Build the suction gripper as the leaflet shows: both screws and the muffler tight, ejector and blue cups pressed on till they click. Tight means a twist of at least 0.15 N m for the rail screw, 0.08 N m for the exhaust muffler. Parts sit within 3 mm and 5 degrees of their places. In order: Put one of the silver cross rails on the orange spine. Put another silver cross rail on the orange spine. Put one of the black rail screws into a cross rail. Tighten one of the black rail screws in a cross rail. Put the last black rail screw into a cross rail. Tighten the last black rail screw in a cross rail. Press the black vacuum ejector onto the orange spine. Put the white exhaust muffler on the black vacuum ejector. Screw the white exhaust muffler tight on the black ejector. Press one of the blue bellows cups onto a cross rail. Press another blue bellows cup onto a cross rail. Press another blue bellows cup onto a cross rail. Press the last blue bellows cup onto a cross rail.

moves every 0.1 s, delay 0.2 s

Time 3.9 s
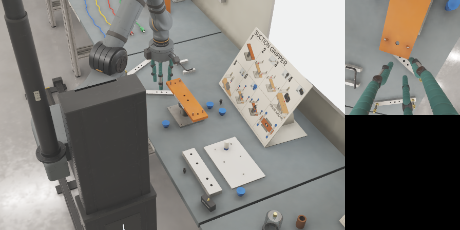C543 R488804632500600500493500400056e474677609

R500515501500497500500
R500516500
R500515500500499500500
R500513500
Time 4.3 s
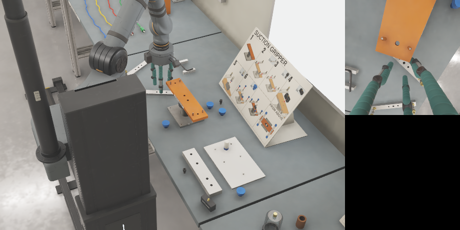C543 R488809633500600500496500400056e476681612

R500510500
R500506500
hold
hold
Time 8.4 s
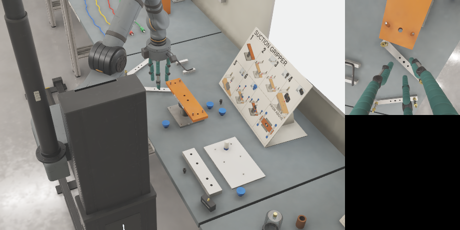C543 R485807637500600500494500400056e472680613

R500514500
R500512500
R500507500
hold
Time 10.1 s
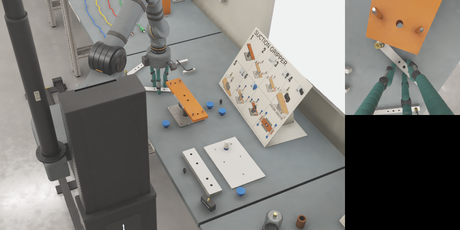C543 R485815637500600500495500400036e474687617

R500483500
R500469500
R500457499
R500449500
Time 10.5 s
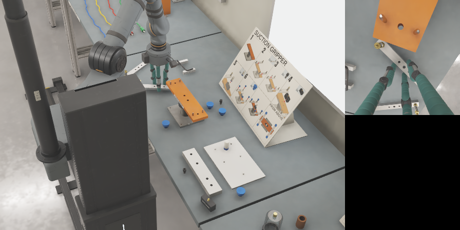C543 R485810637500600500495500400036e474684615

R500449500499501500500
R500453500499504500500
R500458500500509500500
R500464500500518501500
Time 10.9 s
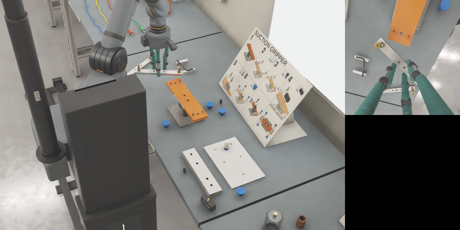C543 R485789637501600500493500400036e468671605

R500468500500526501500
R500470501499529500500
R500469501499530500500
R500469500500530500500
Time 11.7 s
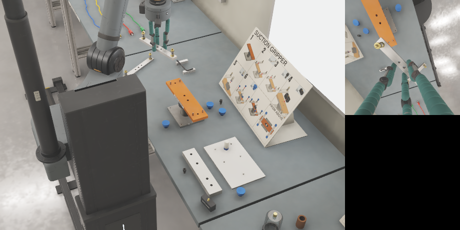C543 R485759637500600500425500433036e459660591

R516483484499529501500
R520490480500529500500
R522497478500529500500
R521501477499529500500
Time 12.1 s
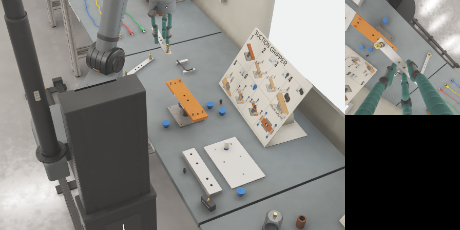C543 R491749632500600500404500473036e459658586

R521504478499529500500
R518513482500529500500
R514521486500529500500
R508526492500529499500
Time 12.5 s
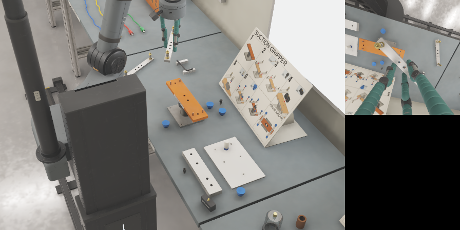C543 R500751622499600500402499519036e462657582

R503529497500529499500
R500530499500529499500
R499530500500529500500
R499530500500530500500
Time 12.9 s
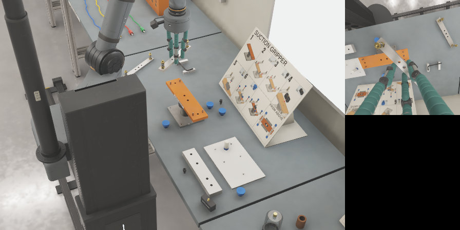C543 R503763619500600500420500560036e465659584

R500530500500528500500
R499532500500520499500
R499534500500512499500
R500527500501505500500
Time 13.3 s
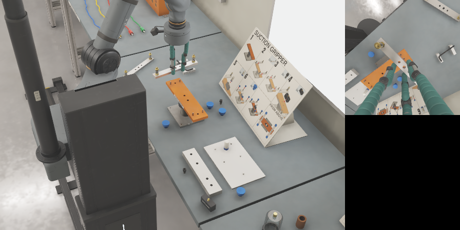C543 R503777619499600500452500588036e469664589

R500518500
R500509500
hold
hold
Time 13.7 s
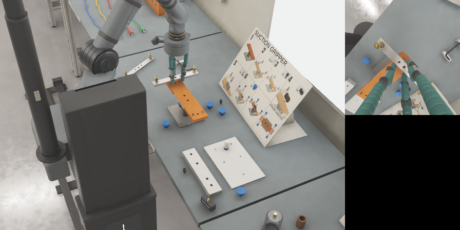C543 R503788619499600500459500591036e473670594

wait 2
R499500500
hold
R499501500
R500502500
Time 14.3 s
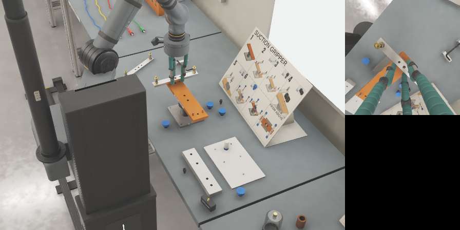C543 R503788619500600500459500591036e474670594

R500503500
R500503500
R500502500
hold
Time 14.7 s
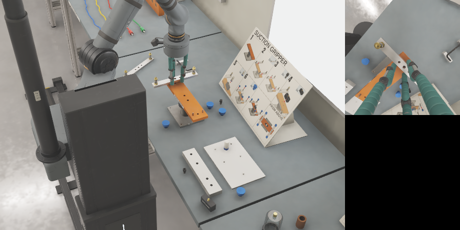C543 R503789619500600500459500591036e474670594

hold
R500502499
R500504499
R500505500
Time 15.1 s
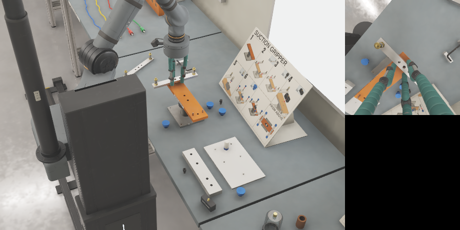C543 R503790619500600500459500591036e474671595

R500505500
R500503500
hold
hold
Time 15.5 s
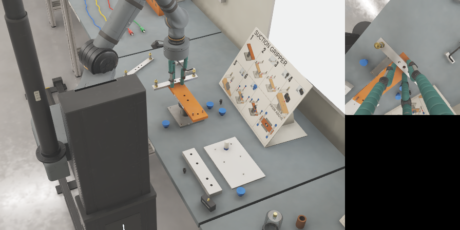C543 R503792619500600500459500591036e475672595

R500500500500499500510
hold
hold
hold
hold
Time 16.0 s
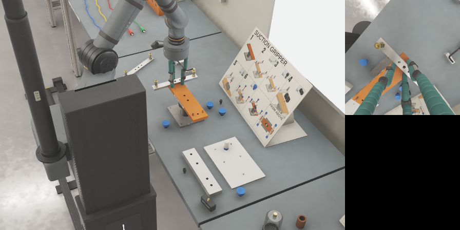C543 R503792619500600500458500591041e475672596

hold
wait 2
R499493500
R499485501
R495480506500498500500
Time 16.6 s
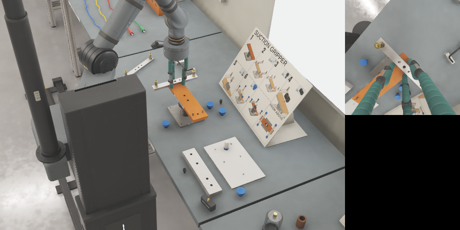C543 R503792619499600500458500591046e475672596

R489480514500496500510
R480486528500493500500
R472492540499491500500
R467497545499490500500
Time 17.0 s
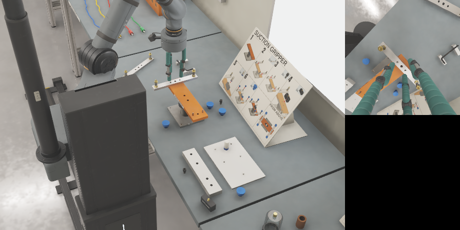C543 R500784623500600501454499589049e470668594

R465499546500490500500
R465502546501490500500
R466504546501490500500
R467507546501490500500
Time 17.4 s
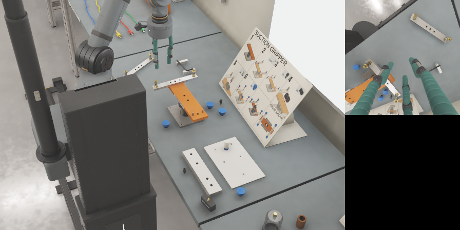C543 R485782643500600499441501581056e461671604

R467511546501490500500
R468517544501490501500
R470523540501490501500
R479531530501491500500
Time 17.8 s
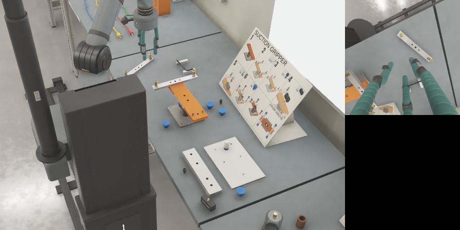C543 R470786663500600499429501571056e453679616

R487535519502492500500
R495529509
R500519503
R502510500501500500500
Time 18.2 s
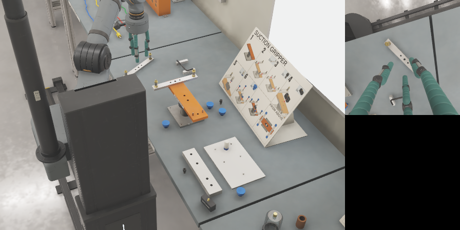C543 R461800674500600499421501561056e449693627

hold
hold
hold
R501504499
R501510499
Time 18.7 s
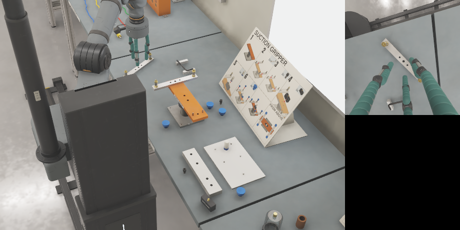C543 R461803675500600500421500561056e449696628

R501514500
R501515500
R500515500
R500515500
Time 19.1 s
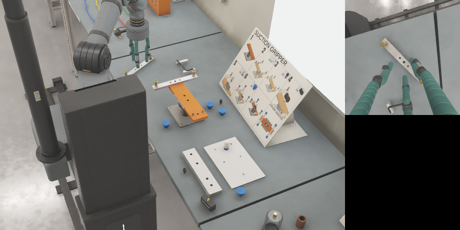C543 R461807674500600500421500561056e449698629

R500513500
R500511500
R500506500
R500502500
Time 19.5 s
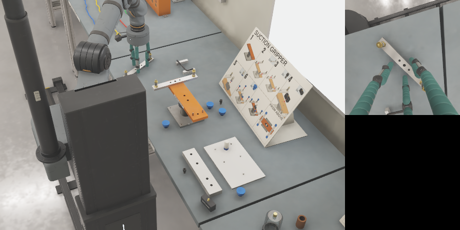C543 R461814674500600499421500561056e450702630

hold
R500500500500500500460
R500500500500500500460
R500500500500500500460
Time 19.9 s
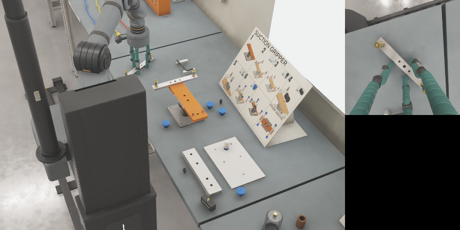C543 R461815674500600500421500561056e450704631

R500500500500500500460
R500500500500500500460
hold
hold
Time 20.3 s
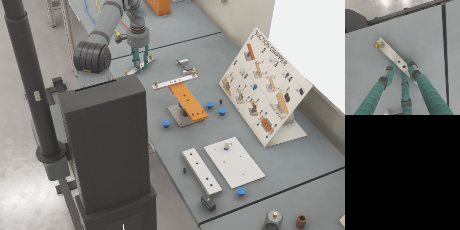C543 R461815674500600500421500561037e450704631

hold
hold
hold
R500492500
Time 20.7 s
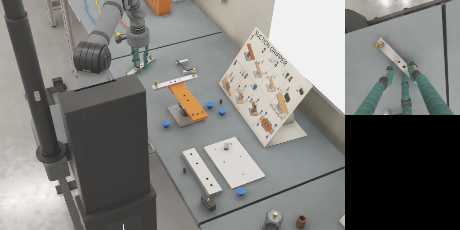C543 R461815674500600500421500561036e450703631

R500482500
R501467497500502500500
R504455493500504500500
R509451486500505500500
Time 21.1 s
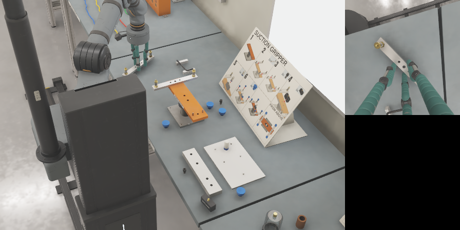C543 R461810674500600500421500561036e450701630

R514452478499506500500
R518459469499506501500
R523467463499506501500
R526475458499506500500
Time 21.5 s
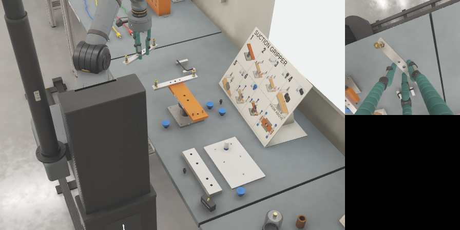C543 R466789667500600501426500567036e450685621

R528481454498506500500
R529487452498505500500
R530491452499505500500
R530495452499506500500
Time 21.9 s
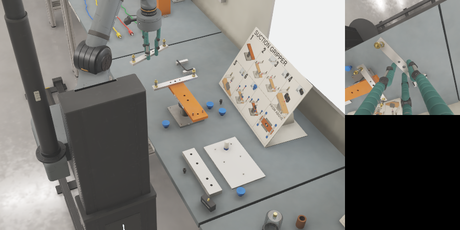C543 R477779649500600501432499574036e454671608

R530498451499506500500
R529499451499506500500
R529500451499506500500
R529500451499506500500
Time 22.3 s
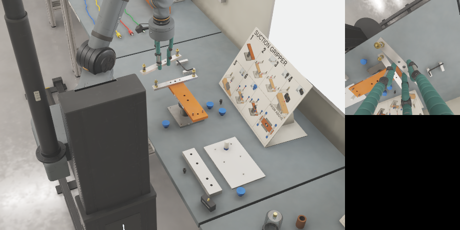C543 R490777628500600501439499579036e461665595

R529500452499506500500
R530500452499505500500
R529501452499505500500
R530502451499506500500
